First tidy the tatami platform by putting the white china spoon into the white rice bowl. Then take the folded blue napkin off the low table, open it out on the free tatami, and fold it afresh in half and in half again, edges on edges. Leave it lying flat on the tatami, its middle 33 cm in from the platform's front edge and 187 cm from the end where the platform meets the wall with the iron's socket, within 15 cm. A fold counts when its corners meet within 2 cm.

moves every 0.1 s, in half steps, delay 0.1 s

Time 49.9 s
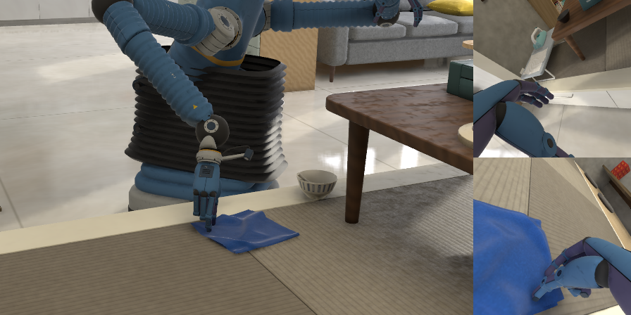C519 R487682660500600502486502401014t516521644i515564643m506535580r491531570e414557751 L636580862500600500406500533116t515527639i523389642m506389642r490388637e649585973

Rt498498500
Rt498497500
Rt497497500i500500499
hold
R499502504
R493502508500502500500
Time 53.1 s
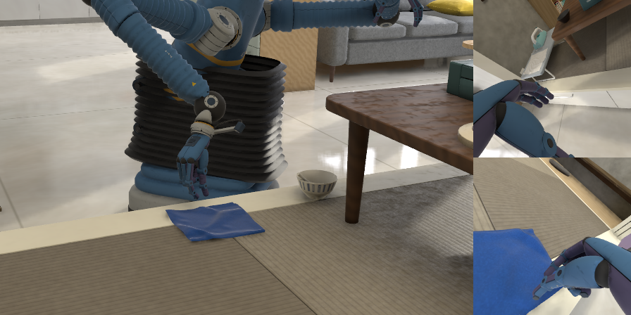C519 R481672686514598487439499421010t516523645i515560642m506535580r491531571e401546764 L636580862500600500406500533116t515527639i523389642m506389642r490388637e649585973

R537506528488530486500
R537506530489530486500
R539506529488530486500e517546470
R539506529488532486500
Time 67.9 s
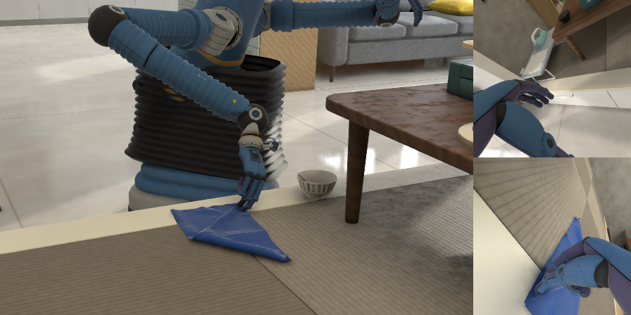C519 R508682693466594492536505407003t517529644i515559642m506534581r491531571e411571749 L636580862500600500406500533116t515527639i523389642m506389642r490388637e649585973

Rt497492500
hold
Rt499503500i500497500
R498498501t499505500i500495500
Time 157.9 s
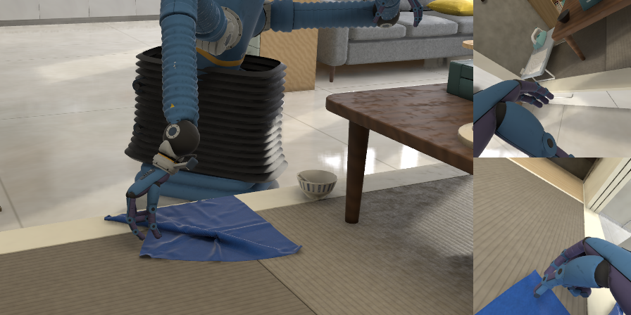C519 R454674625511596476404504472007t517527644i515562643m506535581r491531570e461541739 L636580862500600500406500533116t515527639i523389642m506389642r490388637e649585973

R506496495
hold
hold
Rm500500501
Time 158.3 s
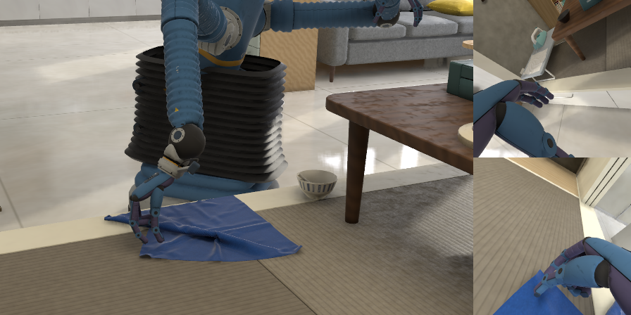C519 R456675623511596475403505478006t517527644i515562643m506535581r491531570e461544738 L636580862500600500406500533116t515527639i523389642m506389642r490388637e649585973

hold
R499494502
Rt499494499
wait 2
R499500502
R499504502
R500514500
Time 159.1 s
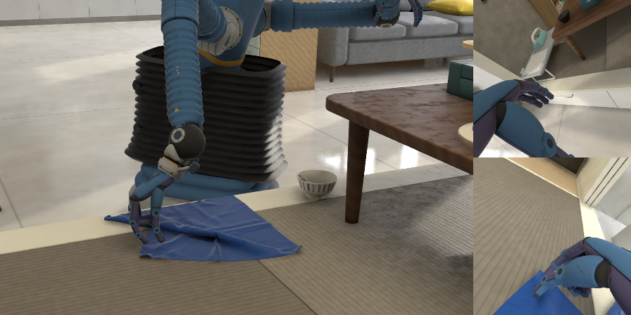C519 R456675623511596474403505478008t517525644i515562643m506534581r491531570e461544738 L636580862500600500406500533116t515527639i523389642m506389642r490388637e649586973

R500520500
R498524501
R498522501
R498518501
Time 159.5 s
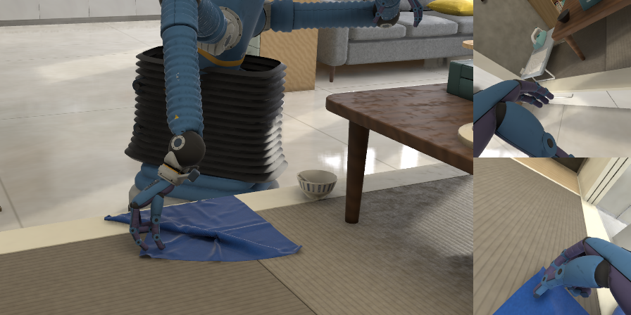C519 R456680623511596475403505478008t517525644i515562643m506534581r491531570e461548737 L636580862500600500406500533116t515527639i523389642m506389642r490388637e649586973

R499510502499500498500
Rt498496499m501500500
hold
hold
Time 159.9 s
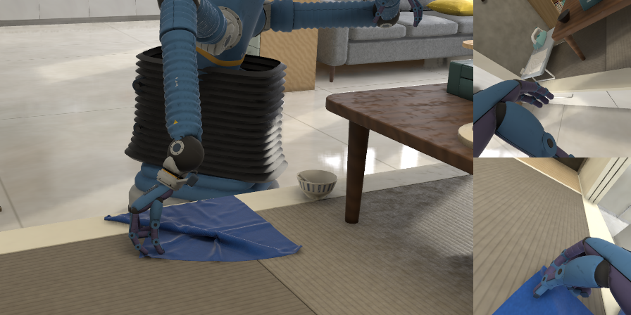C519 R455682623511596474403505478008t517525644i515561642m506534581r491531570e461550736 L636580862500600500406500533116t515527639i523389642m506389642r490388637e649585973

R501502496500498500500t498496500i499501500m500500499
R502502486500494500500
R503502470499486498500t498496500
R503500457496478499500t498497500i500502501
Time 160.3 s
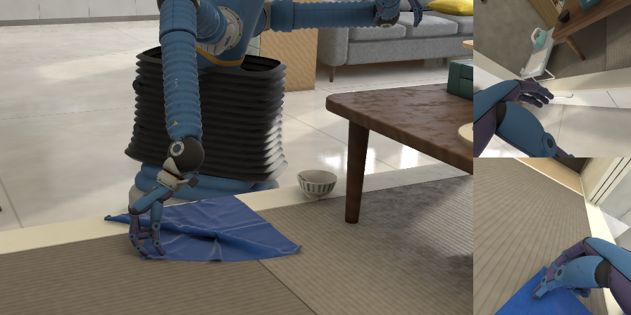C519 R456682620512596474403505475010t516523644i515560641m506534580r491531570e460551736 L636580862500600500406500533116t515527639i523389642m506389642r490388637e649586973

R502500451494476498500t498497500
R505500449494476498500t497498500e489550488
R505500449494476498500i500503502e485554489
R507500450492476498500t497499500
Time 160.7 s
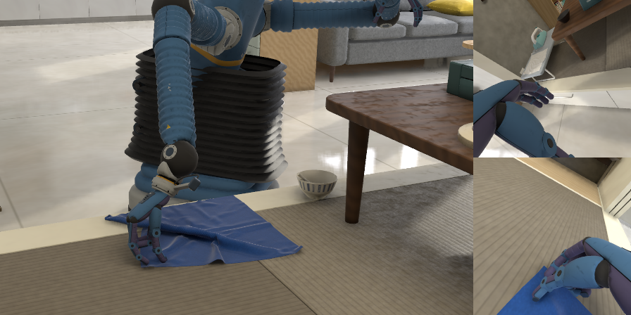C519 R457682610517595474409505458011t516521644i515560642m506533580r491531570e457557734 L636580862500600500406500533116t515527639i523389642m506389642r490388637e649586973

R507500450493476496500
R509500450495476496500t497499500i499504501
R511500451495476496500
R510500453493478496500
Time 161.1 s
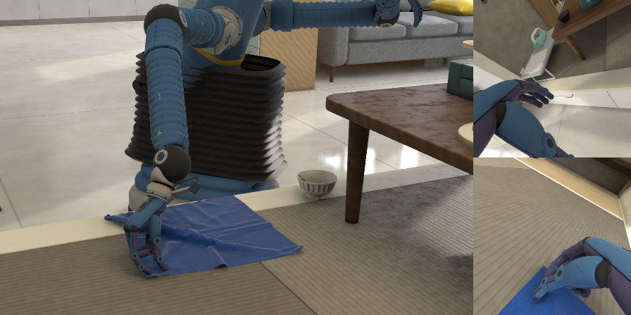C519 R459682599523594474418505443011t515521645i515560642m506533580r491531570e452567733 L636580862500600500406500533116t515527639i523389642m506389642r490388637e649585973

R507500464494484498500i499504501
R502500480496490499500
R500500494
Rt497499499i500504501
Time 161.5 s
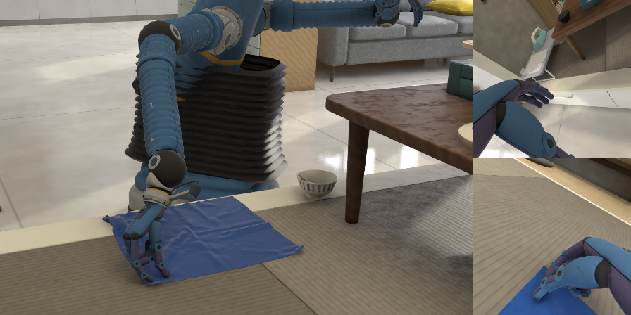C519 R461682592527593474424504435011t515521645i515561642m506533580r491531570e448578732 L636580862500600500406500533116t515527639i523389642m506389642r490388637e649585973

hold
Rt496500500
Ri499504502
R498492506
R498478506
R512458510t498499500
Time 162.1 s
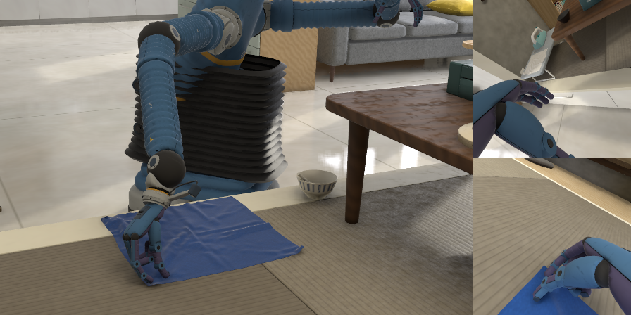C519 R461682592527593474424504435011t515522645i515562643m506534580r491531570e448579732 L636580862500600500406500533116t515527639i523389642m506389642r490388637e649585973

R536432519504500501500t499499500i500499499
R562432531507500506500t500499500i501497499
R582458541510500507500e540460499
R591484544512500508500i500498499e544478499
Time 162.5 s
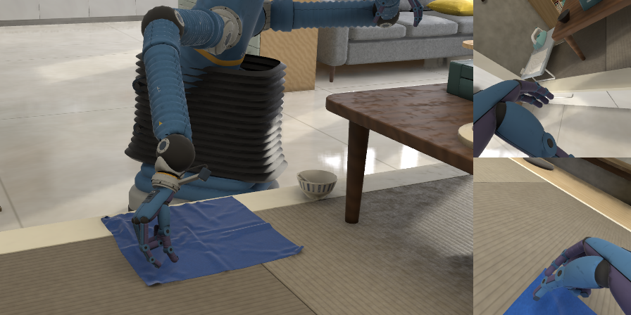C519 R468672595525594476424504435011t516522645i515563643m506534580r491531570e451566733 L636580862500600500405500533116t515527639i523389642m506389642r490388637e649585973

R593492545512500508500
R595488545510500507500t499499499m500501501
R595488545510500507500
R595488545510500507500
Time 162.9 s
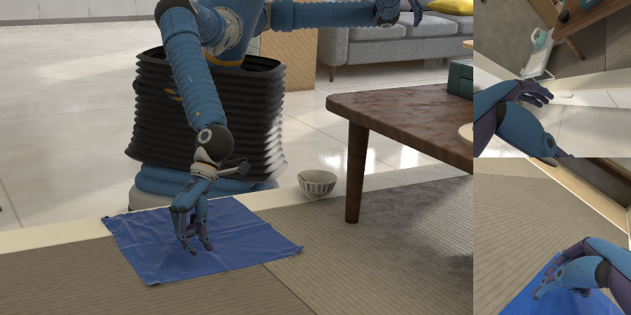C519 R487671604520597483423504436011t516522644i515562642m506534580r491531570e460559733 L636580861500600500406500533116t515527639i523389642m506389642r490388637e649585973

R595490545512500508500e561500493
R595490545512500508500e569500494
R595492545510500507500
R593500545510500507500
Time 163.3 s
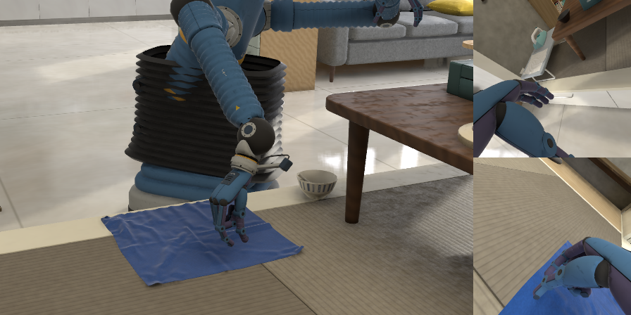C519 R507669613514599491423505437009t516524644i515562642m506534581r491531570e471555733 L636580862500600500406500533116t515527639i523389642m506389642r490388637e649585973

R593504545512502508500t499497499
R591512544512502508500
R591520544510502507500e594526499
R576520538508502507500m500500501
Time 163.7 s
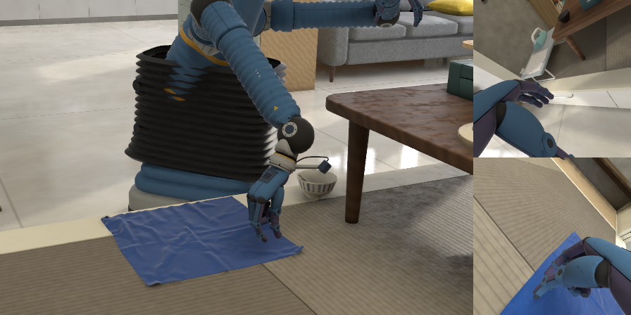C519 R526671623508600498422505438009t516524644i515562642m506534581r491531570e485556733 L636580862500600500406500533116t515527639i523389642m506389642r490388637e649585973

R553512526507500504500t499497498
R527504514
R508498507
R501496504500500500500
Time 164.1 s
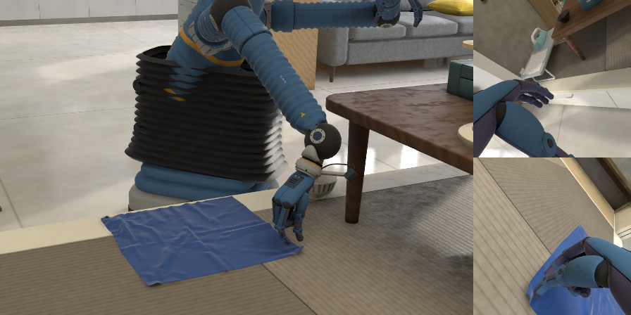C519 R538676628504600503421505439007t517526644i515562642m506534581r491531570e496558733 L636580862500600500406500533116t515527639i523389642m506389642r490388637e649585973

L499498502
R499494502
Rt499494498
hold
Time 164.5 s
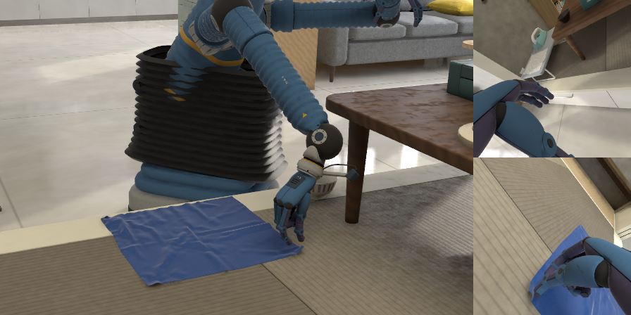C519 R539676629504600503421505439006t517527644i515562642m506534581r491531570e497558733 L636580862500600500406500533116t515527639i523389642m506389642r490388637e649585973

R498492501 L499496504
R496490501
hold
hold
hold
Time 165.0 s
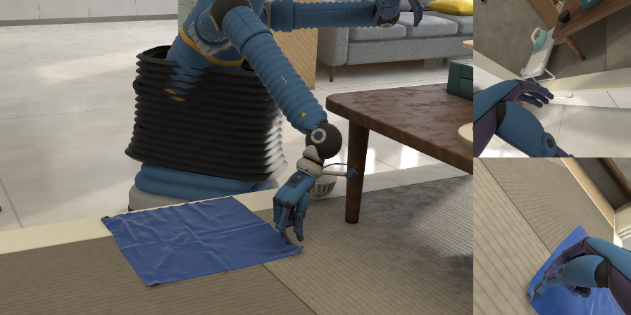C519 R538675628504600503421505439006t517527644i515562642m506534581r491531570e496558733 L636580862500600500406500533116t515527639i523389642m506389642r490388637e649585973

R501500502498502499500
R503506503498504501500
R505516504499506502500
R506522502499506502500
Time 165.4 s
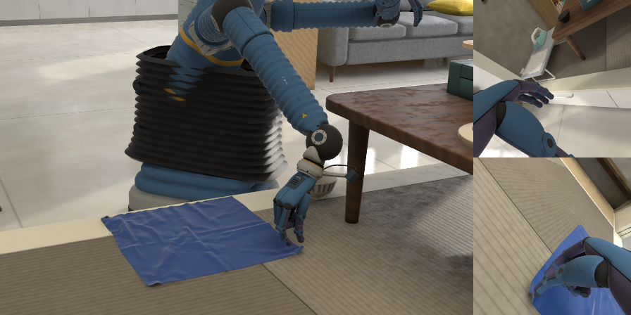C519 R539677628504600503420505440006t517527644i515562642m506534581r491531570e497559733 L636580862500600500406500533116t515527639i523389642m506389642r490388637e649585973

R504522501498506501500
R503516503
R501508502t498494499 L498496501
R499502502500500500500
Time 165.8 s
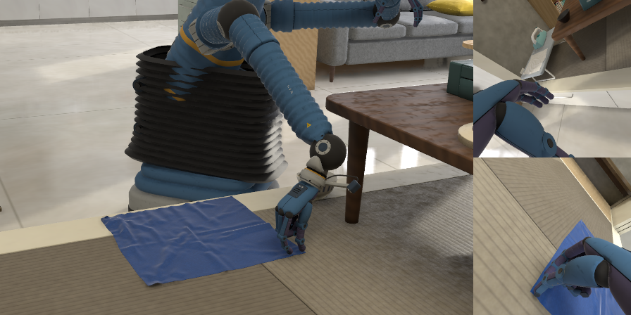C519 R540682628503600502418503443006t517527644i515562642m506534581r491531570e501563733 L636580862500600500406500533116t515527639i523389642m506389642r490388637e649585973

Rt498492499
R497502503t498492499
Rt498491499m500500499
Rt497491499 L499496502
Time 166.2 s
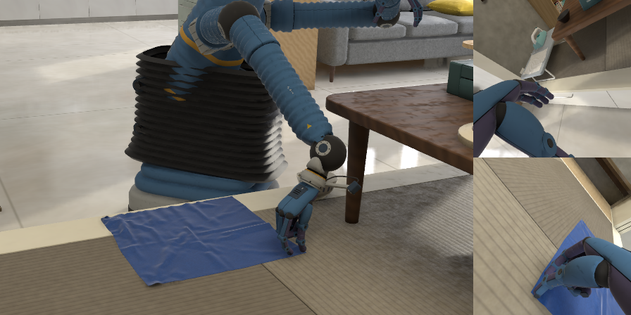C519 R540682628503600502418503443008t516525644i515562642m506534581r491531570e501564733 L636580862500600500406500533116t515527639i523389642m506389642r490388637e649585973

R499502504t497492500
Rt498500500i500498500
R499500504t499504500i500495500
Rt500505500
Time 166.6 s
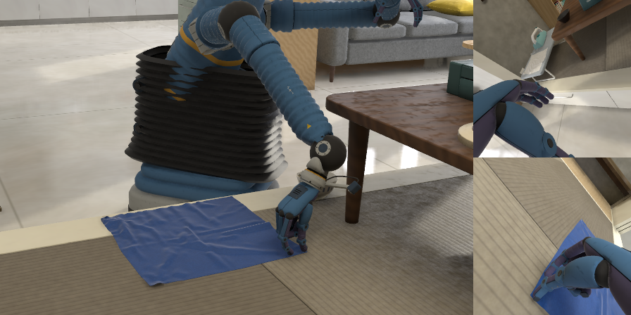C519 R540682628503600502418504443010t515522644i515561642m506534581r491531570e501564733 L636580862500600500406500533116t515527639i523389642m506389642r490388637e649585973

Rt500505500i500495500
Rt500505500i500495500
Rt500505500i500495500
Rt500505500i500494500
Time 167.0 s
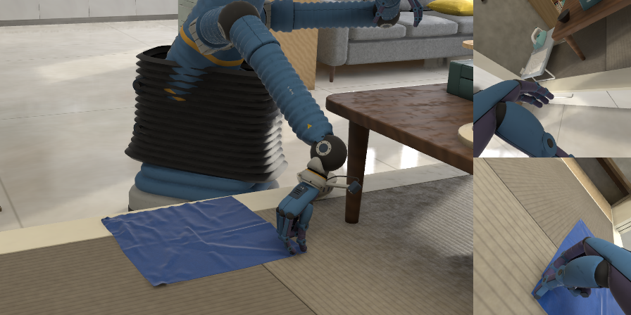C519 R540682628503600502418504443005t515525644i515555643m506534580r491531570e501564733 L636580862500600500406500533116t515527639i523389642m506389642r490388637e649585973

Rt500505500i500494500
Rt500505500i500494500
Ri500494500
Rt500505500i500494500
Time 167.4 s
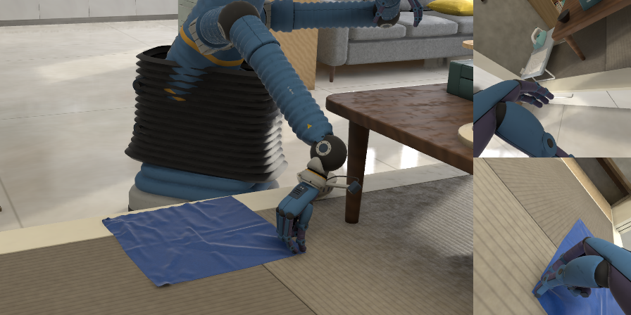C519 R540682628503600502418504443000t515527644i515548643m506535580r491531570e501564733 L636580862500600500406500533116t515527639i523389642m506389642r490388637e649585973

Ri500494500
hold
Rt499505499i500497499
R497500503
Rt499501500i500497499
Rt499505500i501493497m501499499r500500499
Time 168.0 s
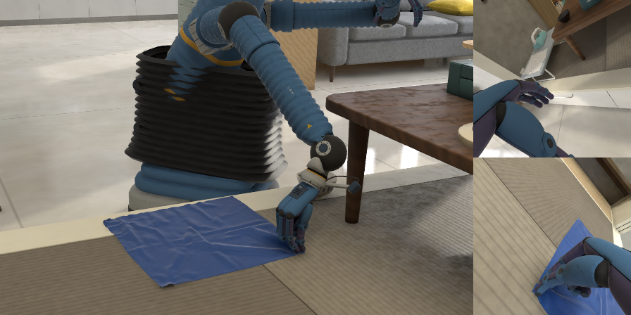C519 R540682628503600502418503443000t516528644i515543643m506535580r491531570e501564733 L636580862500600500406500533116t515527639i523389642m506389642r490388637e649585973

Rt500509500i502489495m501500496r500500496
hold
Rm500500496r500500496
Rm500500496r500501496
R495492511498500499500m500500496
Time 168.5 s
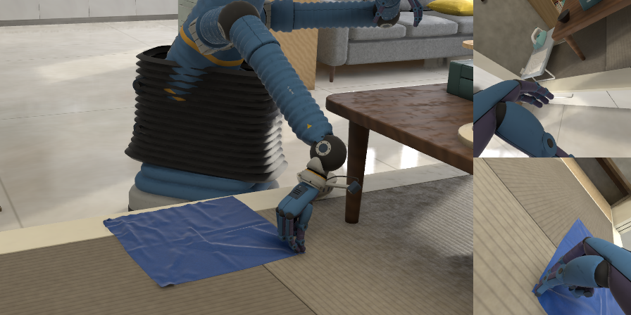C519 R540682628503600502418503443000t516528644i515542643m506535578r491532565e501564733 L636580862500600500406500533116t515527639i523389642m506389642r490388637e649585973

R489480522494500498500m500500496r500501497
R483462535491498495500r500501497e492442512
R478446544487498494500m501500496r500501497e505412526
R472438550485498493500r500501497e505404533
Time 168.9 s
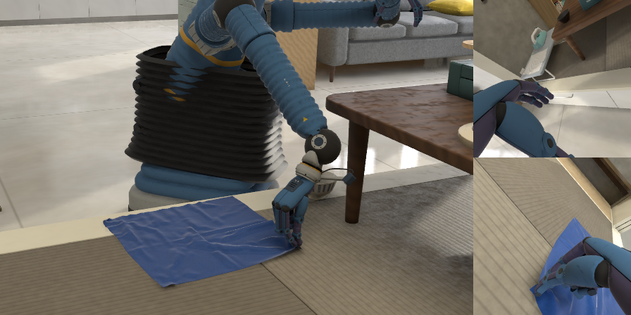C519 R538678633506600497418503442000t516528644i515542643m506535577r491533561e498556734 L636580862500600500406500533116t515527639i523389642m506389642r490388637e649585973

R466436557485500493500r500501498e495404538
R464434564484500491500m500500496r500502498
R462432572480498490500
R457436579478498489500i502491496e488406553 L499496504
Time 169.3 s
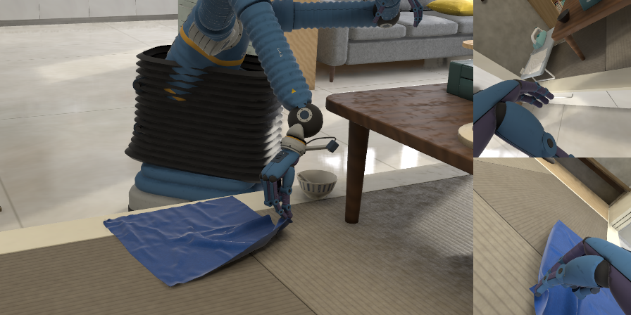C519 R531665644512598485419501441000t516528644i515542643m506535577r491535558e496532743 L636580862500600500406500533116t515527639i523389642m506389642r490388637e649585973

R453450586476498489500e456426543
R454464589474498488500m501500496e415454525
R464480571480498490500e412482507 L498496499
R478490546485500493500e436502497
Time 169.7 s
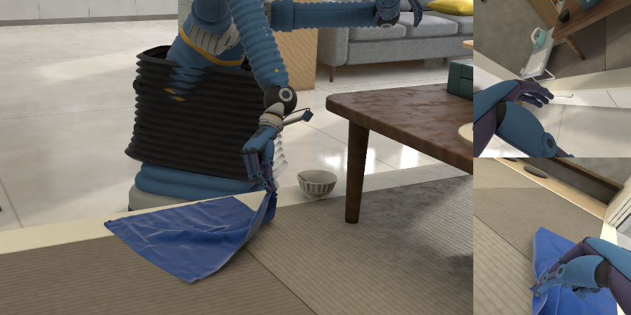C519 R522656661521592468420497440000t516528644i516542643m506535576r491536558e485513754 L636580862500600500406500533116t515527639i523389642m506389642r490388637e649585973

R484496531490500497500m500500496e450514491
R483498528490500497500e427528484
R485492529491500495500e388546477 L499494504
R483494530491500495500m501500496e374564474
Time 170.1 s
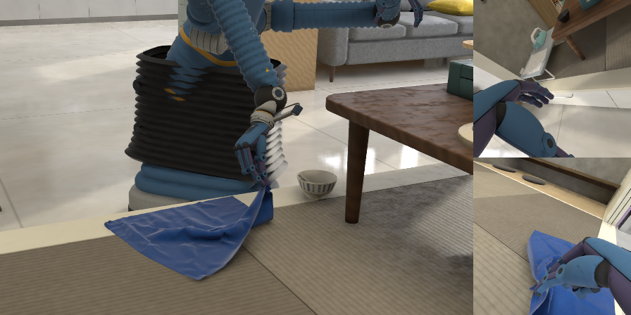C519 R519655667524589461420495440000t516528644i516542643m506535575r491536558e470513754 L637580861500600500406500533116t515527639i523389642m506389642r490388637e649586972

R485498529491500495500e382574477
R487502529489500495500e395578481
R487502529489498497500m500500496e402580485
R486502531490498497500e412582488
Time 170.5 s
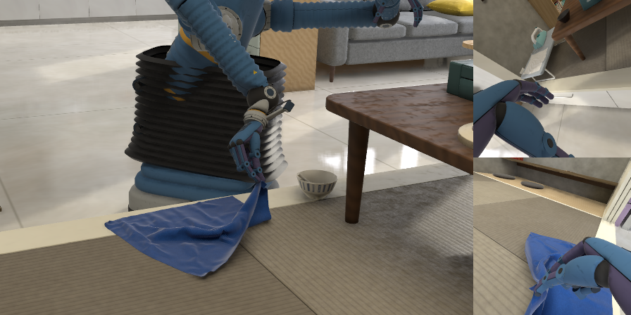C519 R516655673527585455420494440000t516528644i516542643m507535574r491536558e444525751 L637580862500600500405500533116t515527639i523389642m506389642r490388637e649586973

R486502531491500495500e419580490
R484502531489500495500m501500496e427580493
R484502531489500497500e432578496
R484506531490500497500e440580499
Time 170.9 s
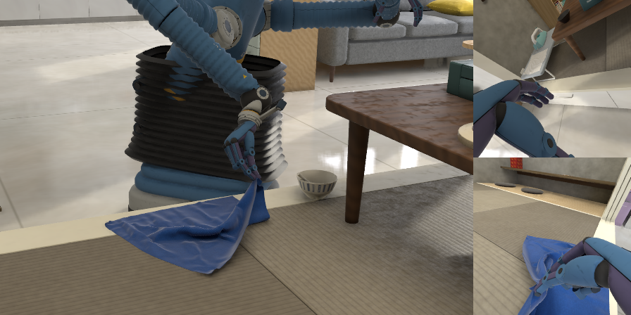C519 R513656679530581449420492440000t516528644i516542643m506535573r491536558e426539751 L636580862500600500406500533116t515527639i523389642m506389642r490388637e649585973

R485510529490500497500m500500496e446578498
R485508529490498497500e449574501
R484508531491498495500e453572505
R484510531491500495500m501500496e461572505
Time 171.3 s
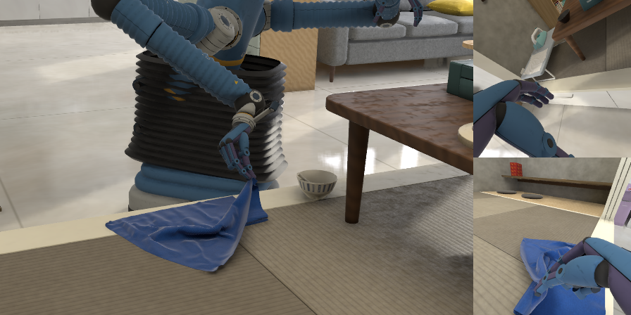C519 R510658684532577444421490440000t516528644i516542643m506535572r491536558e413554752 L636580862500600500406500533116t515527639i523389642m506389642r490388637e649585973

R487510529490500497500e463572505
R485514529490500497500e462572507
R484516531491500495500m500500496e468572509
R482516532489500495500e469566512
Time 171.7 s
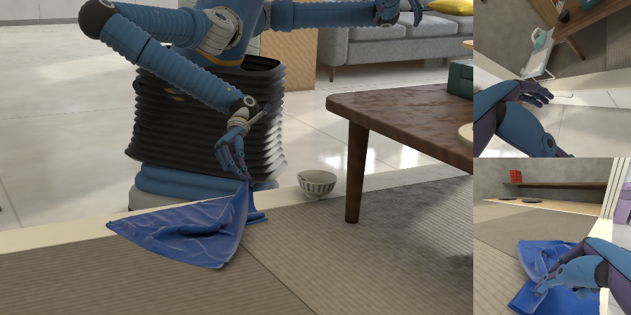C519 R507661690535572440420488441000t516528644i516542643m507535571r491536558e403568755 L636580862500600500406500533116t515527639i523389642m506389642r490388637e649585973

R484518533489498497500e466568515
R481520534489498497500e470574518
R483526537489500497500m501501496e470578518
R480530540489500495500e470582524
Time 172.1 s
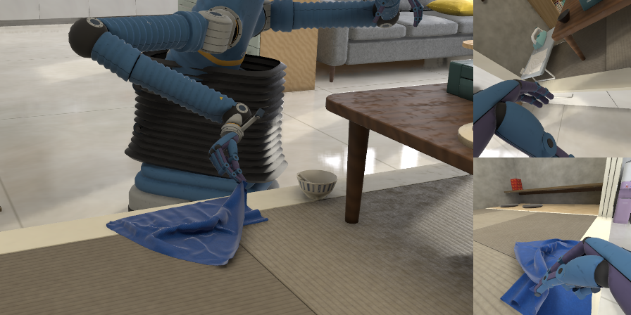C519 R504666697537566434421486441000t516528644i516542643m506535570r491536558e394582759 L636580862500600500406500533116t515527639i523389642m506389642r490388637e649585973

R478532544487498494500e465586533
R475534547487498494500m500501497e463588541
R480530540489498495500e474576536
R487522529490500497500e485556523
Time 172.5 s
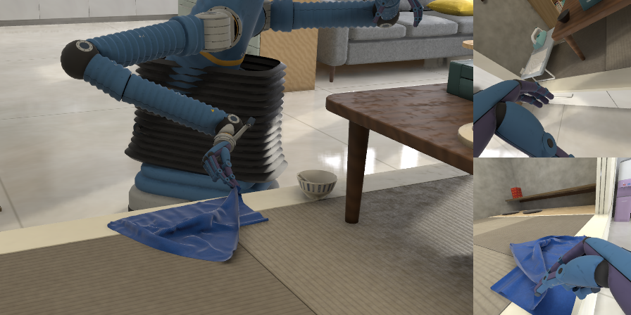C519 R499673705540558429420484442000t516528644i516542643m507536569r491536558e386599767 L636580862500600500406500533116t515527639i523389642m506389642r490388637e649586973

R493510517494500498500e493530510
hold
hold
hold
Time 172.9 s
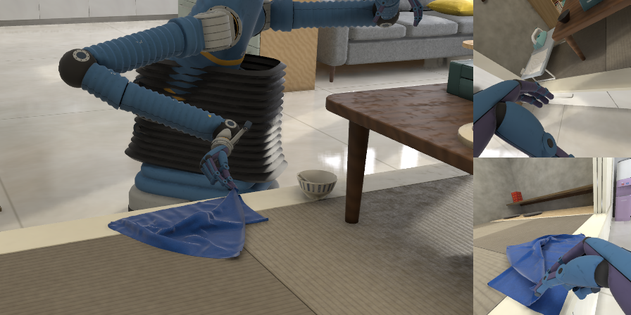C519 R498675708541555427420483442000t516528644i516542643m506536569r491536558e383607771 L636579862500600500406500533116t515527639i523389642m506389642r490388637e649585973

hold
hold
hold
R499498502
R502498501
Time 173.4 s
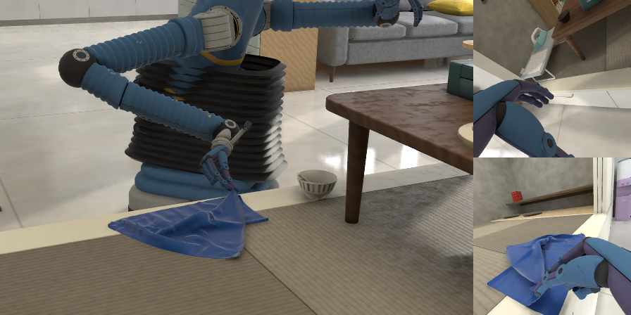C519 R498675708541555427420483442000t516528644i516542643m506536569r491536558e383607771 L636580862500600500406500533116t515527639i523389642m506389642r490388637e649585973

hold
hold
hold
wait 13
R496500505
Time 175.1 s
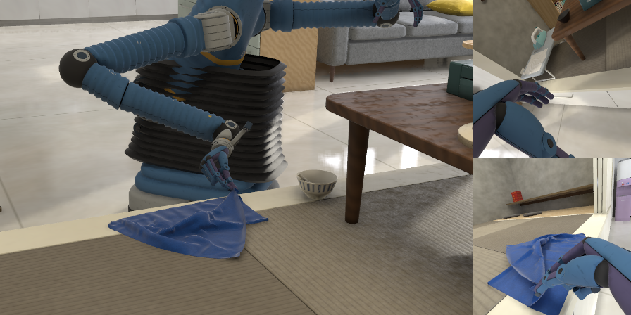C519 R498676708540555427420483442000t516528644i516542643m506536569r491536558e384607770 L636580862500600500406500533116t515527639i523389642m506389642r490388637e649585973

R495504509e499512502
R492512514498498499500e493522508
R488518519496498501500e491530516 Le501508496
R487522523e490536520
